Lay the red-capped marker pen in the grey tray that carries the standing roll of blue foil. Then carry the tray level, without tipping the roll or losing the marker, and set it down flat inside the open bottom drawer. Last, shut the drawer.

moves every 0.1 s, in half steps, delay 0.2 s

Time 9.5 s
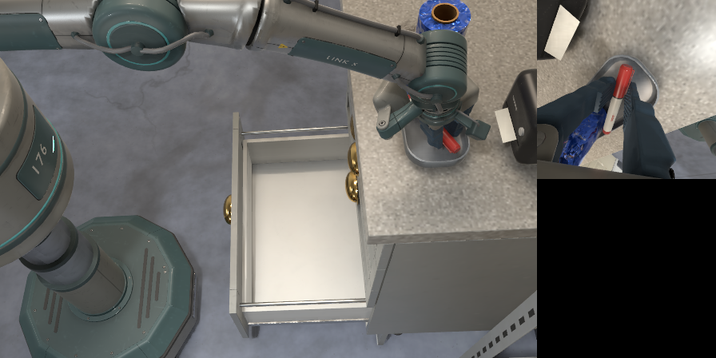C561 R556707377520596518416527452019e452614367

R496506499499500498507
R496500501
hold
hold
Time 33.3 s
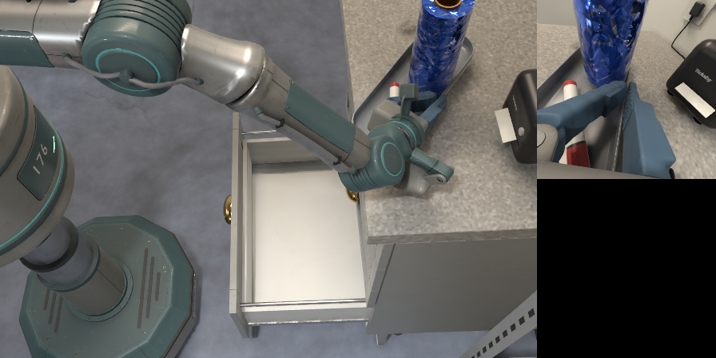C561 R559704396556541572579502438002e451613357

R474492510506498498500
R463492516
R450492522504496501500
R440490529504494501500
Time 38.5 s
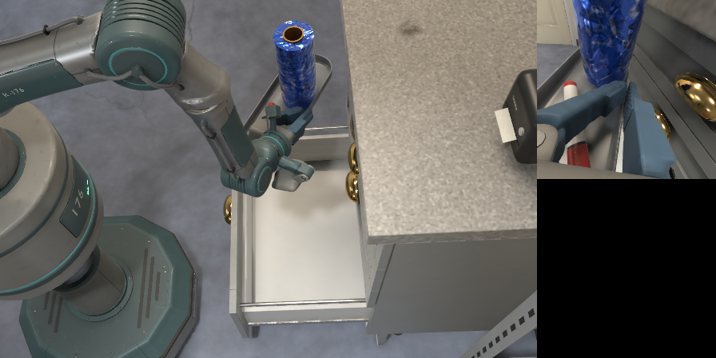C561 R500748423544541580587502451002e447628370

R498542499e502552499
R498542499e502552499
R498538499e502548499
R498534499e502546499
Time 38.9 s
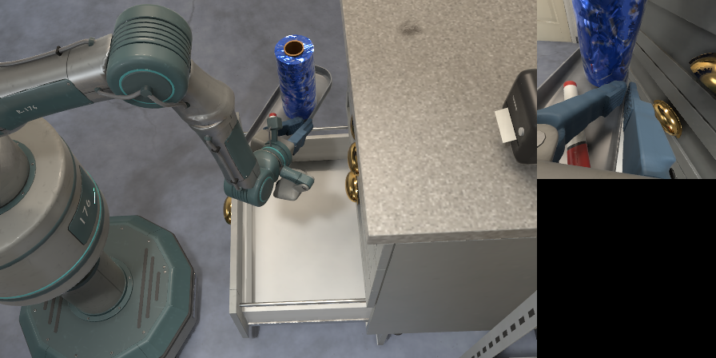C561 R500757422544541580587502451002e447638370

R500532500e500544500
R498534499e499546498
R498540499e502550499
R498538499e501548498
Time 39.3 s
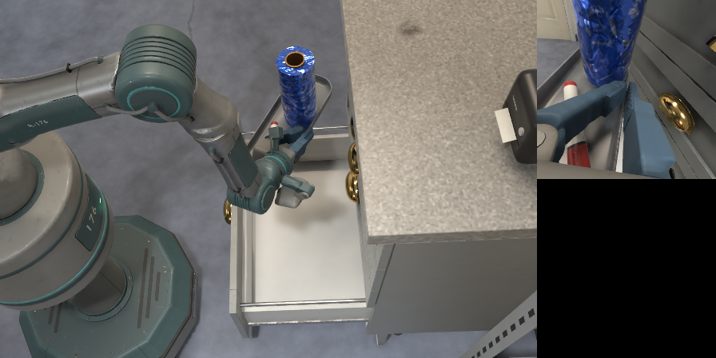C561 R500766423544541580587502451002e447646370

R498538499e502550499
R498538499e502548499
R498534499e502546499
R500530500e499540498
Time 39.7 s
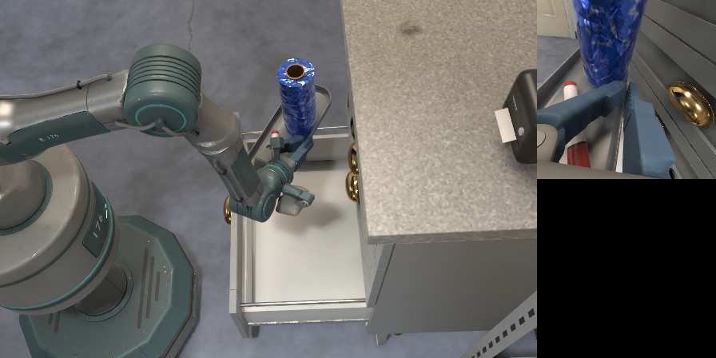C561 R499776422544541580587502451002e447656370

R498522501e498534499
R498514499e498526499
R498504499
hold
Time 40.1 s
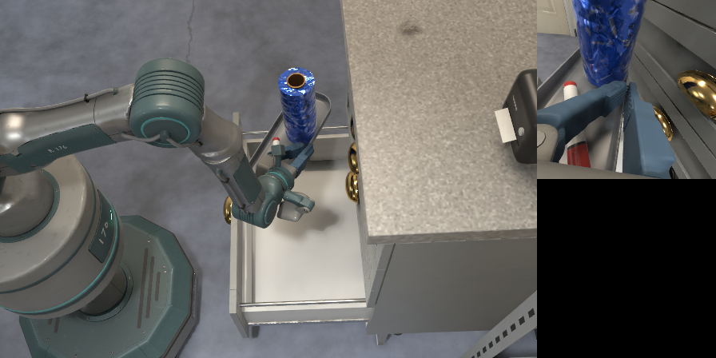C561 R500783423544541580587502451002e446663371

hold
R498496499
hold
hold
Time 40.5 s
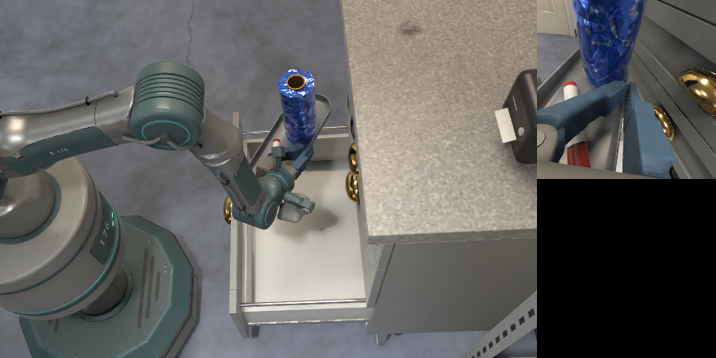C561 R500783423544541580587502451002e446665370

R498500499
R498508501
R500524500
R501536502
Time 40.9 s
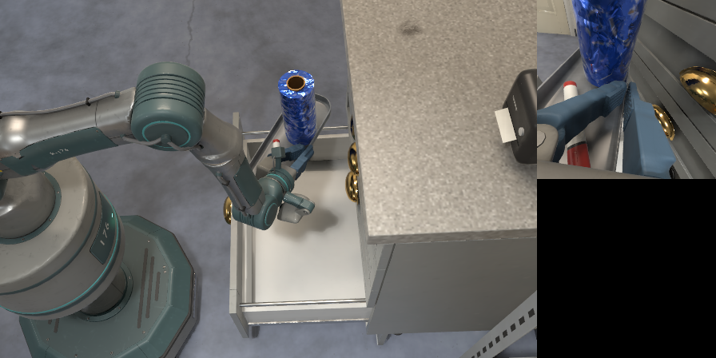C561 R499785422544541580587502451002e446666370

R499554502
R499568502
R499586502
R501596502
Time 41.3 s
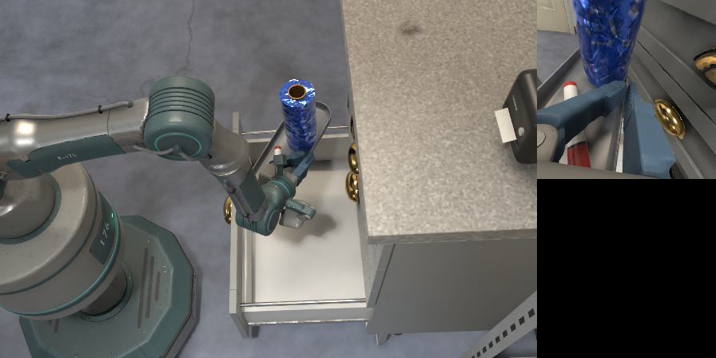C561 R500795423544541580587502451002e449674371

R501602502
R501604502
R499604502
R499604502
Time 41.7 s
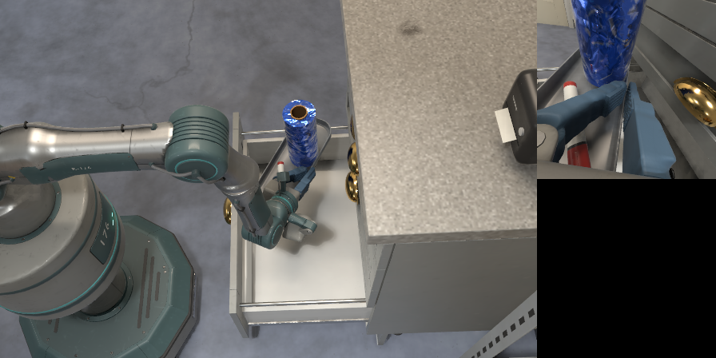C561 R501816424544541580587502451002e452694371

R501604504
R501604504
R498602501
R497596497502502501500
